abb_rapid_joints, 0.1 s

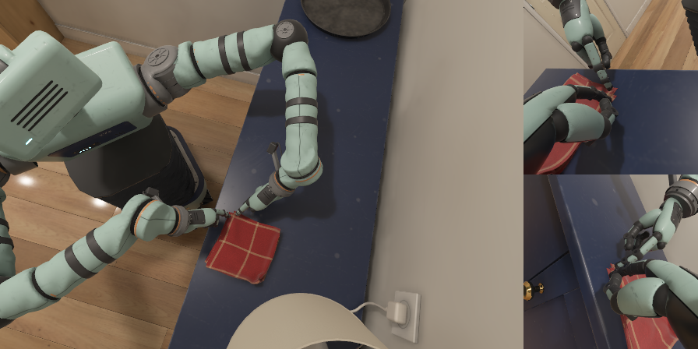R joints 118 31 -73 103 92 -70 45, 491 148 810, 13 -3 -99, 26 97 0, 0, tips 27 65 80, 24 92 102, 4 33 54. L joints -51 119 72 103 161 -70 -37, 497 281 805, -13 -4 -99, -26 96 0, 0, tips 28 -66 79, 25 -93 101, 4 -34 54. Torso joints 54. Camera 645 183 1525, -27 20 -94, 50 87 4
T_ROB_R: MoveAbsJ [117.5,31.1,-72.7,103.2,92.5,-70.5,45.5], vmax, fine, tool0;
T_ROB_R: g_MoveTo 0.0;
T_ROB_R: Set_thumb [27.5,65.3,79.6];
T_ROB_R: Set_index [24.1,92.4,102.2];
T_ROB_R: Set_middle [4.5,33.3,54.1];
T_ROB_L: MoveAbsJ [-51.0,119.4,71.7,103.1,161.0,-69.9,-36.6], vmax, fine, tool0;
T_ROB_L: g_MoveTo 0.0;
T_ROB_L: Set_thumb [27.9,-65.9,79.2];
T_ROB_L: Set_index [24.5,-93.3,101.3];
T_ROB_L: Set_middle [4.3,-33.9,53.8];
Set_torso [54.1];

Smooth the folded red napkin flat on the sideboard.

T_ROB_R: MoveAbsJ [117.6,31.0,-72.8,103.0,92.7,-70.6,45.4], vmax, fine, tool0;
T_ROB_R: Set_thumb [27.6,65.8,79.4];
T_ROB_R: Set_index [24.3,92.3,102.0];
T_ROB_R: Set_middle [4.4,33.3,54.5];
T_ROB_L: MoveAbsJ [-50.7,119.1,71.6,104.3,160.2,-69.3,-35.8], vmax, fine, tool0;
T_ROB_L: Set_thumb [27.8,-65.9,79.6];
T_ROB_L: Set_index [24.4,-92.5,101.6];
T_ROB_L: Set_middle [4.4,-34.0,53.8];
